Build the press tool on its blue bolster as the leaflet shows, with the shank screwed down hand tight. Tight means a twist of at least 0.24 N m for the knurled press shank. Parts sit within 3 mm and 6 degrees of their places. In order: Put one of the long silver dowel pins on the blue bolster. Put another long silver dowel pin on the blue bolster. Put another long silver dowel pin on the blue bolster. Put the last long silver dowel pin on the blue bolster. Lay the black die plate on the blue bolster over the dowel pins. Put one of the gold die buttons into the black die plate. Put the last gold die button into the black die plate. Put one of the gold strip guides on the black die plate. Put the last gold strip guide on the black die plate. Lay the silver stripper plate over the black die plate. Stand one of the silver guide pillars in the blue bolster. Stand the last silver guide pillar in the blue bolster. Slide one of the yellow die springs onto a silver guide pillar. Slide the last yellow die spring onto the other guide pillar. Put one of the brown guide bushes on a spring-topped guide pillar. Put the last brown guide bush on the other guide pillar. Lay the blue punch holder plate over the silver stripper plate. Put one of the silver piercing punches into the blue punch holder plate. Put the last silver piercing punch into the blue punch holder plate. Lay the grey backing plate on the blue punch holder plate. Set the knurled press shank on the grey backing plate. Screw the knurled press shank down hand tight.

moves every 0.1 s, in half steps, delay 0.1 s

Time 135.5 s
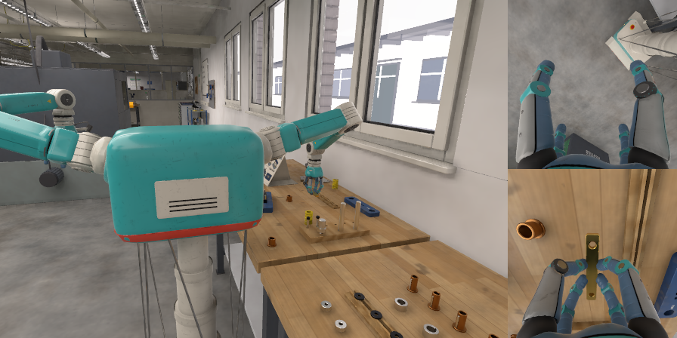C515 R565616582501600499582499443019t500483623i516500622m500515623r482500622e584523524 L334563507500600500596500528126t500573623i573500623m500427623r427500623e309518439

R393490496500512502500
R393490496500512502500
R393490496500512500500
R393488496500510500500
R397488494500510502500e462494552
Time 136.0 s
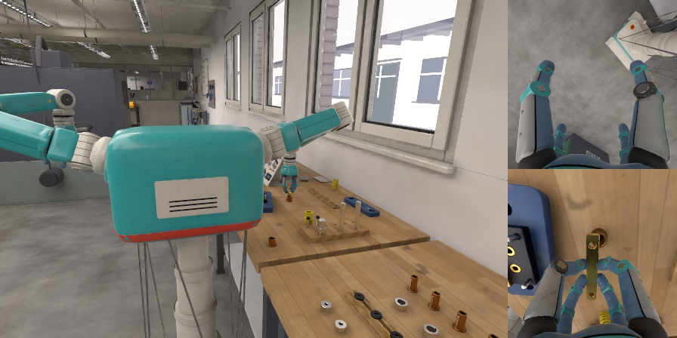C515 R532614581500600499575499434019t500483623i516500622m500515623r482500622e577523535 L334563507500600500596500528126t500573623i573500623m500427623r427500623e309518439

R405490496500510502500
R419492496500510500500
R434492497500508500500
R452492498
R466494496500504500500
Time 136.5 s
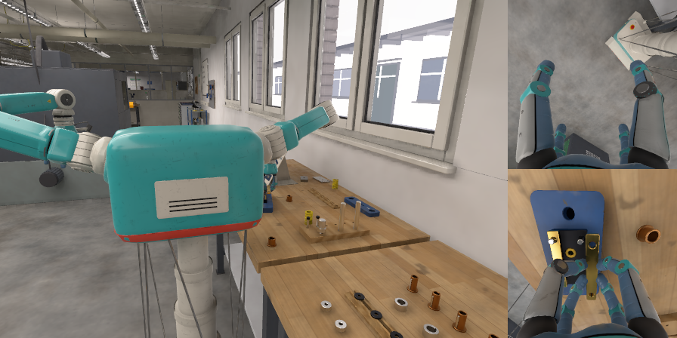C515 R515612580500600499570500429019t500483623i516500622m500515623r482500622e568523546 L334563507501600500596500528126t500573623i573500623m500427623r427500623e309518439

R482496497
hold
hold
hold
hold
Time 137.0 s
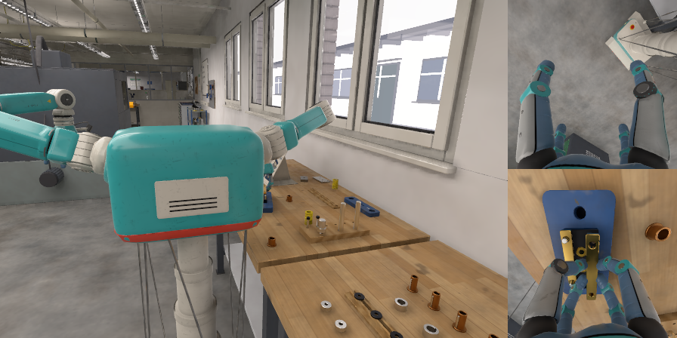C515 R512612580500600499569499428019t500483623i516500622m500515623r482500622e567523548 L334563507501600500596500528126t500573623i573500623m500427623r427500623e309518439

hold
hold
hold
hold
R500498498
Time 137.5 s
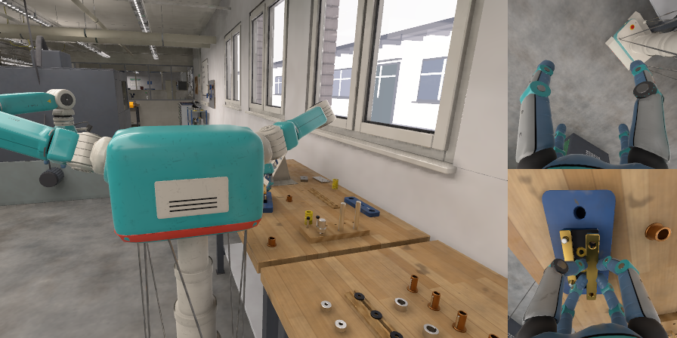C515 R512612580500600499569499428019t500483623i516500622m500515623r482500622e567523548 L334563507501600500596500528126t500573623i573500623m500427623r427500623e309518439

R502502498502498500500
R502506498502496500500
R502506498500496500500
R502506498
R500508498500498500500
